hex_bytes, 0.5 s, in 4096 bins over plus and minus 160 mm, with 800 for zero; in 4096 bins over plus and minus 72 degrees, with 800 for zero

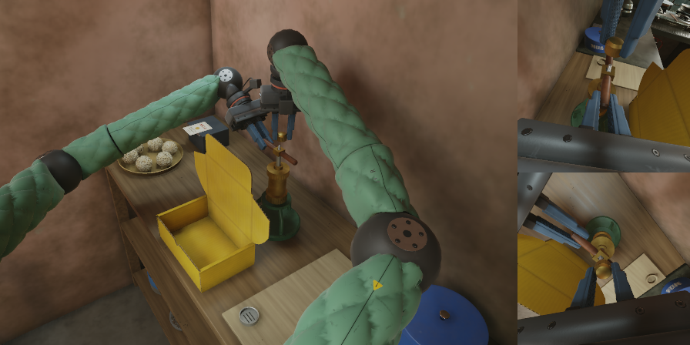R 71 502 841, 0 100 0, 100 0 5, 25. L 33 561 891, 52 50 -69, -80 0 -61, 13. Base. Camera 804, 2 59 80, 100 -3 0

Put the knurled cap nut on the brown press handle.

8067FD83B8068017B9FFD8047FD806800800800FF8800801801
